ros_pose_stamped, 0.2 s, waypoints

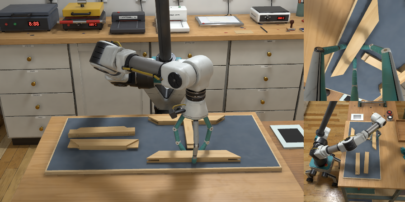R 665 142 27, 0 0 -100, -99 -13 0, 52, tips 0 -36 200, 25 16 199, -26 16 199. Camera 1639 150 692, -89 -13 -44, -14 99 -1
pose: {position: {x: 0.6651, y: 0.1417, z: 0.0268}, orientation: {x: 0.753, y: -0.658, z: -0.001, w: 0.000}}
gripper: {position: 0.0517}
thumb: {thumb_x: 0.0000, thumb_y: -0.0359, thumb_z: 0.1996}
index: {index_x: 0.0254, index_y: 0.0163, index_z: 0.1990}
middle: {middle_x: -0.0260, middle_y: 0.0164, middle_z: 0.1991}

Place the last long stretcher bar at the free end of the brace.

pose: {position: {x: 0.6483, y: 0.1391, z: 0.0279}, orientation: {x: 0.753, y: -0.658, z: -0.001, w: 0.001}}
thumb: {thumb_x: 0.0000, thumb_y: -0.0356, thumb_z: 0.1996}
index: {index_x: 0.0257, index_y: 0.0163, index_z: 0.1990}
middle: {middle_x: -0.0262, middle_y: 0.0164, middle_z: 0.1990}
